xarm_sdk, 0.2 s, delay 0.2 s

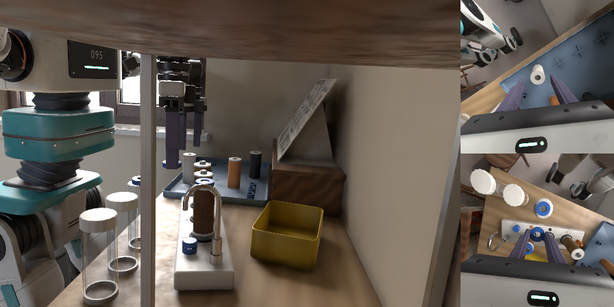R 425 -145 203, 1 0 -100, -34 94 0, 39. L 292 316 143, 0 -1 -100, 30 95 -1, 70. Base. Camera 707 -806 381, -23 95 -21, 97 24 5
right.set_servo_cartesian([424.8, -144.7, 203.4, 179.9, 0.3, -160.2])
right.set_gripper_position(259)
left.set_servo_cartesian([292.2, 315.7, 143.0, -179.6, 0.1, 162.5])
left.set_gripper_position(465)
base.move(0.0, 0.0, 0.0)

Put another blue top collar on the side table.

right.set_servo_cartesian([387.0, -218.2, 203.3, 180.0, -0.2, -160.2])
right.set_gripper_position(226)
left.set_servo_cartesian([292.1, 315.9, 143.2, -179.7, 0.1, 162.5])
